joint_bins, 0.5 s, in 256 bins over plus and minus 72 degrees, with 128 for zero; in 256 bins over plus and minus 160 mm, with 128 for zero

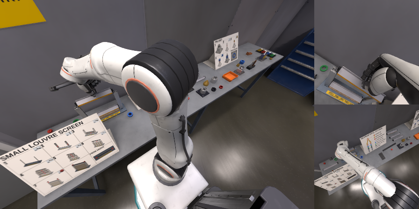R joints -21 5 110 -41 37 37, 634 173 262, 5 -2 -100, 100 -5 5, 0, tips 21 57 176, 34 75 178, 8 75 177, -14 61 79, -31 59 72. Torso joints 538. Base. Head -34 52. Camera 4 115 778, 51 -34 -79, -56 -83 0

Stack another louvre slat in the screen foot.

129 131 128 128 123 130 1 128 128 128 128 128 128 128 128 128 128 128 128 128 128 128 128 128 128 128 128 128
